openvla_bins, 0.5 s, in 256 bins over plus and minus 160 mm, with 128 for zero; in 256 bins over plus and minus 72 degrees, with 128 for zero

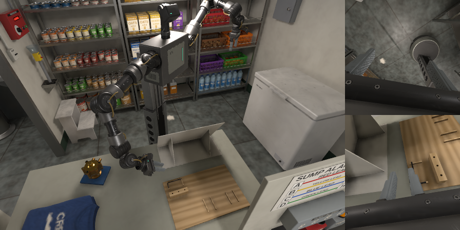R -58 295 1031, 78 30 54, 29 59 -75, 25. L 510 -570 1532, 4 78 63, -54 54 -64, 110. Base. Camera 1023, -4 -78 -63

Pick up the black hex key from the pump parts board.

146 162 147 128 128 128 57 128 128 128 128 128 128 255 128 128 128
